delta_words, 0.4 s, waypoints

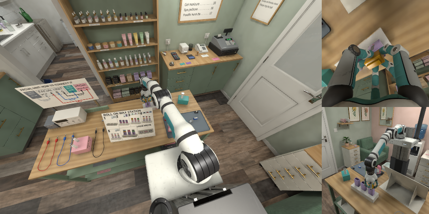R -145 859 740, 2 100 -6, -29 7 96, 24, tips 0 -20 143, 27 -8 147, 12 16 143, -11 16 143, -29 -9 146. Base. Head -14 53. Camera 1003, 0 80 60, 100 0 0

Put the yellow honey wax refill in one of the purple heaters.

R down 1 open 4t500498500i501500500m501502500r499502500l498499500 B500500500
